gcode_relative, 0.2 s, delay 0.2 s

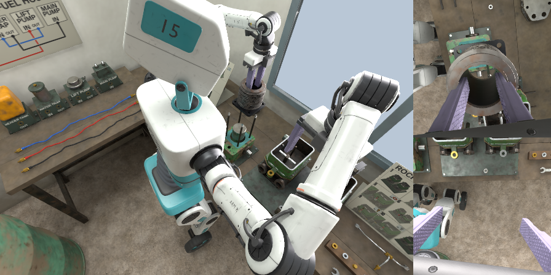R 248 -364 536, 0 0 -100, 0 -100 0, 128. L 400 50 438, 0 1 -100, 99 16 0, 44. Base. Camera -118 -462 1036, 29 51 -81, 87 -49 1

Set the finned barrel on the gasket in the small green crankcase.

T2 G91 G1 X-9.1 Y3.2 Z-6.3 A0.0 B0.0 C0.0 S61.7
